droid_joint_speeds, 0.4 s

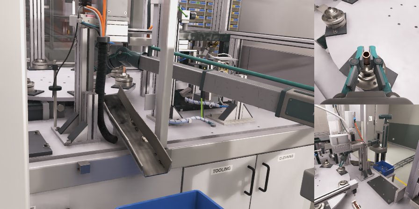R joints -26 96 283 290 -155 34 -28, 1128 589 208, 68 60 -43, 66 -75 0, 10. Torso joints 560. Base. Camera -492 1119 492, 84 -49 -24, -49 -87 7

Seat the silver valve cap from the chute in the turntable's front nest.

[0.00, -0.02, -0.003, -0.003, 0.01, -0.02, -0.02, 0.93, 0.000, 0.000, 0.000, 0.000]
